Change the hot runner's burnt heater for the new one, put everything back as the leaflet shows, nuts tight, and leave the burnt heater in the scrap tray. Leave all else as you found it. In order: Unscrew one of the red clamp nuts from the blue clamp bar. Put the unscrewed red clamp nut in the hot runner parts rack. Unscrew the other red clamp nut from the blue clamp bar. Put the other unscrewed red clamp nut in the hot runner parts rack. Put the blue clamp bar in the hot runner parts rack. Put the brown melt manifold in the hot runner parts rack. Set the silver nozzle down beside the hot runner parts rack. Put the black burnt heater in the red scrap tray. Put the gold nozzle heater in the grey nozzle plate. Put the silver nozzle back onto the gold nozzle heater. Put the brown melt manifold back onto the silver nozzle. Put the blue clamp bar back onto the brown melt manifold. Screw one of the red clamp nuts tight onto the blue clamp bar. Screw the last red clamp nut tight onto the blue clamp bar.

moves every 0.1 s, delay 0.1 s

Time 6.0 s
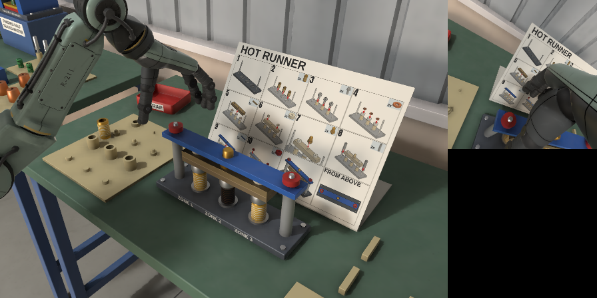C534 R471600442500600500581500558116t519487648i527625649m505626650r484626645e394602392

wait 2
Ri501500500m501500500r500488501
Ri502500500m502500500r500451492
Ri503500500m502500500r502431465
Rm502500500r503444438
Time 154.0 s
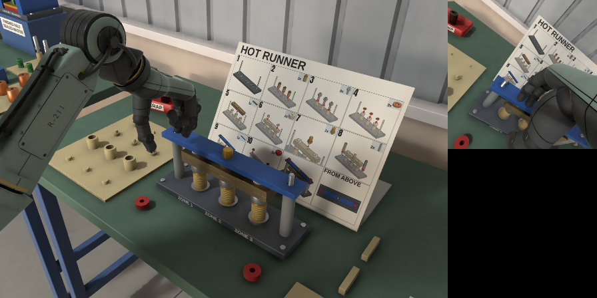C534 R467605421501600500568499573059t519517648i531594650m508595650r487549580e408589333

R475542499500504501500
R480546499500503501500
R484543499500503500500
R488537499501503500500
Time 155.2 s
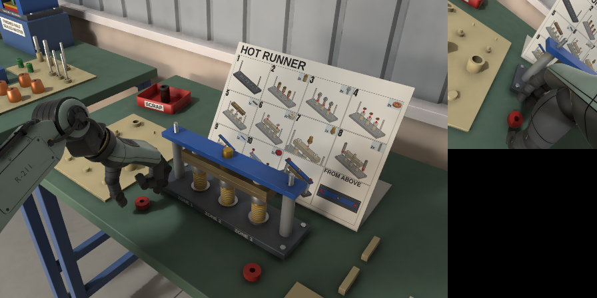C534 R451639421500600500576500565059t519517648i531594650m508595650r487549580e405586316

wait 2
R502505499t500503500i500496500m500497500
R503511499t500507500i500493500m500493500
R503513499t500510500i500490500m500491500
R501510500t500511500i500490500m500490500
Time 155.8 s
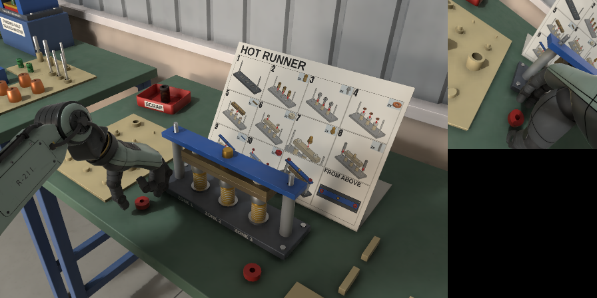C534 R452642421500600500576500565052t519520648i531590650m508591650r487549580e405586316

R500506500t500510500i500490500m500490500
R500502500500501499500t500509500i500494500m500490500
R501501499t500507500i500494500m500495500
Rt500498500i500498500m501500500
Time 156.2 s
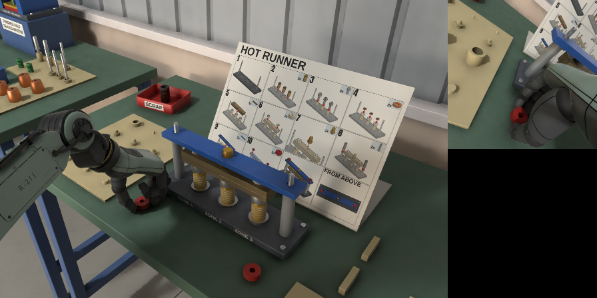C534 R452645421500600500576500565027t519533648i531579650m508578650r487549580e405586316

Rt501501499i499497499m500500499r500500499
R500500500500499500500t501506498i499496498m500497498r500500496
R500496500t501504499i500498499m500498499
R500490501r500500496
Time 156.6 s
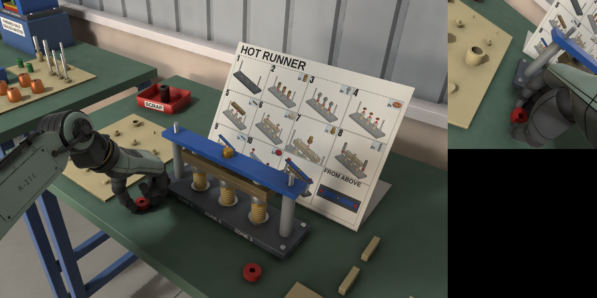C534 R453645421500600500576500565025t519533648i530577650m508577649r487549578e405586316

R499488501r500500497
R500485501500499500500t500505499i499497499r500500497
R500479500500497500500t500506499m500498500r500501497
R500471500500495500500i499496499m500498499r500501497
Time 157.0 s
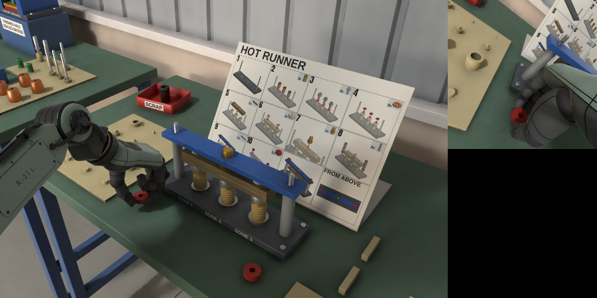C534 R452640421501600500575500566025t520533648i531577650m508577649r487549573e405586316

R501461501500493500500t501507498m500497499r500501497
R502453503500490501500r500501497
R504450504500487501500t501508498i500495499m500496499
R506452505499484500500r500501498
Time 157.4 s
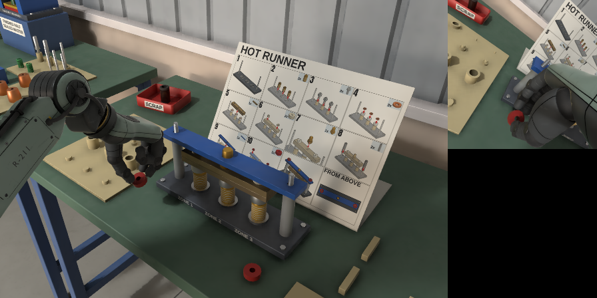C534 R453623422500600501567499574018t520538647i530574649m508575649r487550569e404587319

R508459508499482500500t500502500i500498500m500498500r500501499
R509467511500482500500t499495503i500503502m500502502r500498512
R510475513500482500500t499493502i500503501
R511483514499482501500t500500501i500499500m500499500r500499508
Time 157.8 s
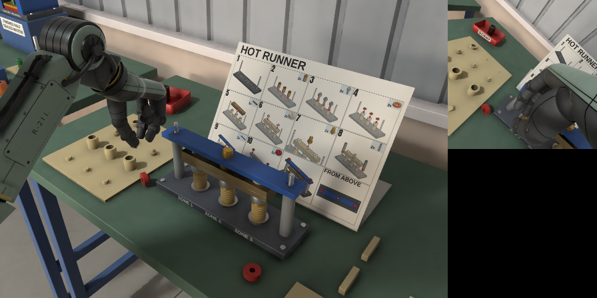C534 R456605425501600501546499589014t520540647i530572649m508573649r487550571e407589331

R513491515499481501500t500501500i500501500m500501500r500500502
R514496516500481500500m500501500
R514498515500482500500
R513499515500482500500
